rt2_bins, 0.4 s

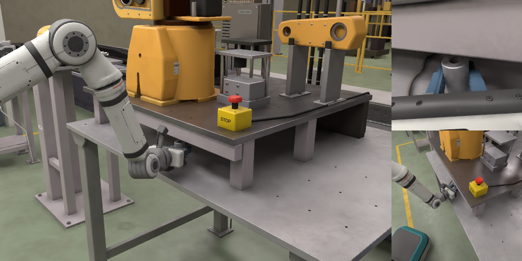R 538 -520 52, 91 -39 -12, -39 -92 0, 33. Camera -626 -640 505, 95 6 -32, 7 -100 0

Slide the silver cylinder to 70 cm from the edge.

0 163 154 128 128 128 128 203
